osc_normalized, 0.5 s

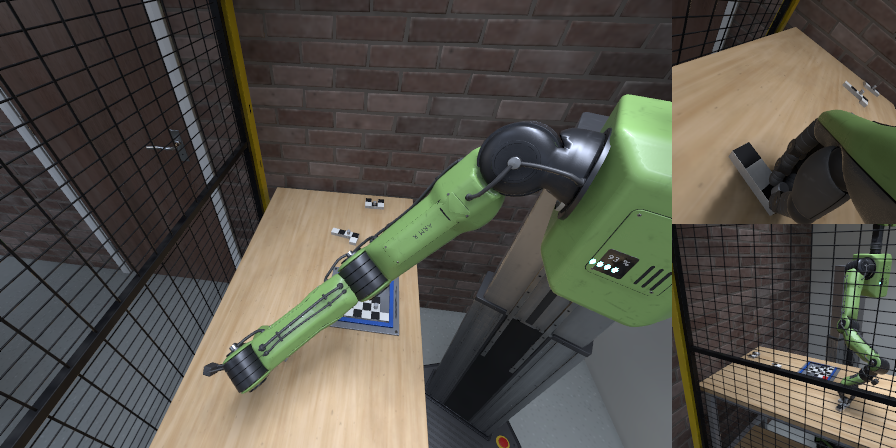R 365 -496 31, -1 -2 -100, -85 -53 2, 6, tips 15 37 124, 24 57 126, 6 59 125, -10 40 65. Base. Camera 541 -148 803, -59 -44 -67, -60 80 0

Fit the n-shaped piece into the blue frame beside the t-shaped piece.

[0.000, 0.000, 0.096, -0.019, 0.008, 0.007, 1.00, 0.000, 0.000, 0.000, 0.000, 0.000, 0.000, 0.000, 0.000, 0.000, 0.000, 0.007, -0.010, 0.000, 0.000, 0.000]
